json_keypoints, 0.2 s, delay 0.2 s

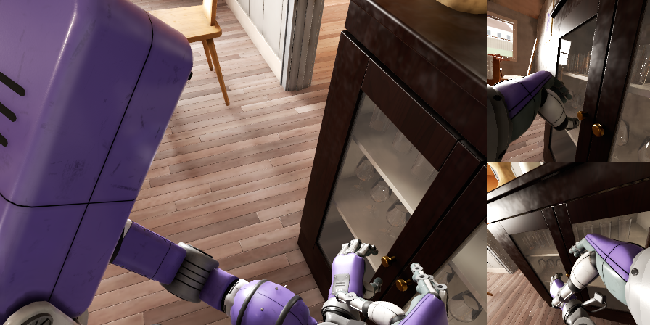R 566 -38 827, 11 76 -64, 99 -5 11, 96, tips 15 -12 123, 21 106 124, 4 106 125, -13 107 122. L 668 52 640, 80 20 -57, -12 -87 -47, 43, tips 15 -18 124, 21 -76 125, 4 -76 125, -12 -77 122. Camera 317 -173 1314, 20 64 -74, 95 -31 -1
{"right": {"points": [552.5, -129.1, 904.0, 508.0, -35.4, 820.3, 623.1, -41.1, 833.0], "thumb": [14.9, -11.9, 123.1], "index": [21.1, 105.6, 124.2], "middle": [3.9, 106.2, 125.3], "ring": [-12.6, 106.7, 121.6]}, "left": {"points": [572.6, 28.6, 708.6, 664.2, 24.3, 625.0, 672.1, 79.8, 654.8], "thumb": [14.8, -17.7, 124.1], "index": [20.9, -76.2, 125.2], "middle": [4.1, -76.2, 125.3], "ring": [-12.4, -77.0, 121.6]}}

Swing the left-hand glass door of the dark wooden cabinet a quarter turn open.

{"right": {"points": [552.5, -129.0, 904.0, 507.9, -35.3, 820.3, 623.1, -41.1, 833.0]}, "left": {"points": [588.3, 33.0, 698.0, 679.9, 28.7, 614.4, 687.8, 84.2, 644.3], "thumb": [15.4, -17.4, 123.8], "index": [20.9, -75.9, 125.1], "ring": [-12.4, -76.4, 121.6]}}
